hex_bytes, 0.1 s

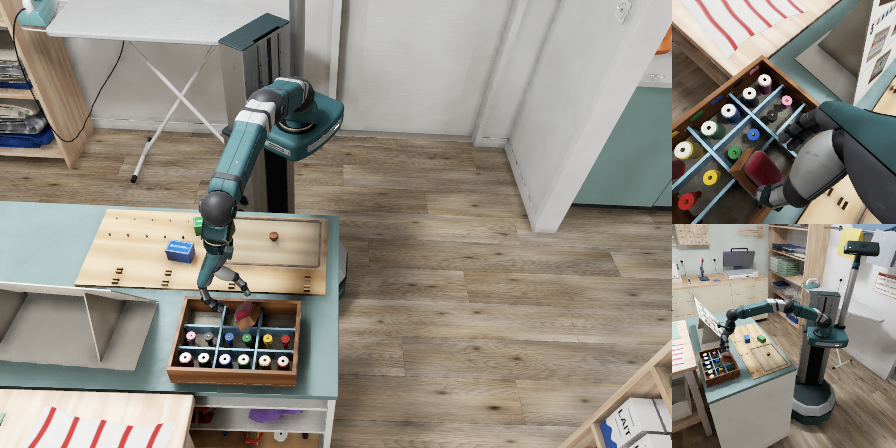R -188 1013 687, 55 81 -20, -83 52 -20, 60, tips 15 9 124, 21 85 126, 4 84 125. Base. Camera 1133, 4 73 68, 100 -6 0

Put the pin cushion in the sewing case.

7DA80080D7F887B80E6D980C84B8008007D78008007EF800800800800
